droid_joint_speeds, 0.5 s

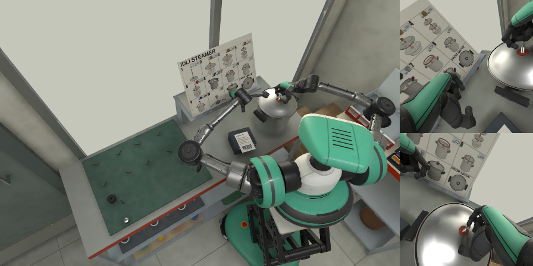R joints 96 49 -75 115 70 -75 59, 506 -77 212, -6 16 -99, 98 20 -2, 14, tips 17 27 106, 17 67 107, 6 44 68, -10 41 60, -21 40 55. L joints 92 56 -68 119 70 -79 53, 502 131 223, -2 -10 -99, -98 19 0, 25, tips 16 -19 107, 16 -75 107, 6 -43 74, -10 -40 66, -21 -39 60. Torso joints 230. Base. Camera -258 520 1252, 53 -12 -84, -22 -98 0

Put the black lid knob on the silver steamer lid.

[0.14, -0.07, 0.12, -0.11, 0.17, -0.17, -0.06, 0.74, 0.000, -0.015, 0.002, -0.002, 0.014, 0.000, 0.000, -0.002, 0.010, 0.000, -0.003, 0.011, -0.001, 0.000, 0.006, 0.09, 0.16, -0.03, 0.16, -0.08, -0.24, 0.21, 0.74, 0.000, 0.000, 0.000, 0.000, 0.000, 0.000, 0.000, 0.000, 0.000, 0.000, 0.000, 0.000, 0.000, 0.000, 0.000, 0.002, 0.000, 0.000, 0.000]
